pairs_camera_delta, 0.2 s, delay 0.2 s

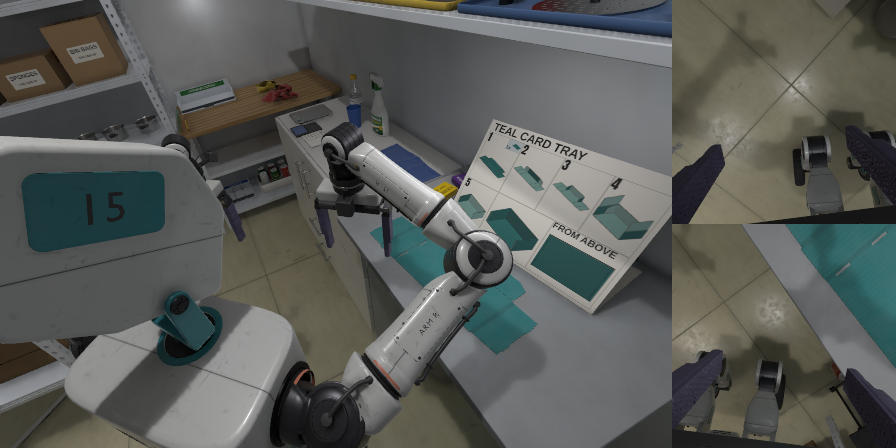R 51 49 758, 15 75 64, 93 12 -35, 128. L -324 27 913, 16 75 64, 95 7 -31, 128. Base. Camera 1538, -15 -75 -64

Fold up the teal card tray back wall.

R: position x=+0 y=+0 z=+1 rotation rx=-0.1 ry=+0.0 rz=+0.1 | L: position x=+0 y=+0 z=+1 rotation rx=-0.1 ry=+0.0 rz=+0.1 | base forward=+114 left=+0 turn_left=-0.2
